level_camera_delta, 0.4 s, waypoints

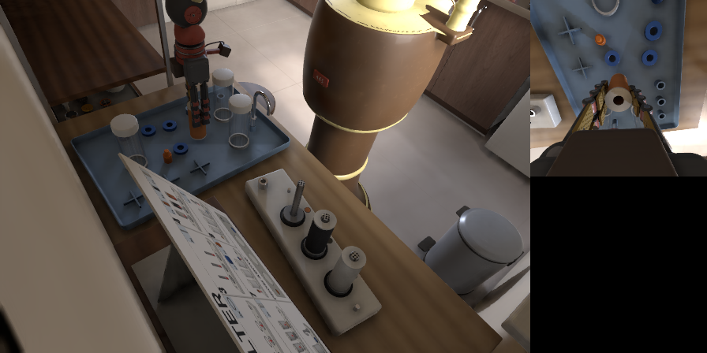R -128 615 713, 1 100 0, -48 0 88, 41. Base. Camera 720, 6 77 64, 100 -8 0

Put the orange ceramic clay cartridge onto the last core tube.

R542395455500500500492 B500500500
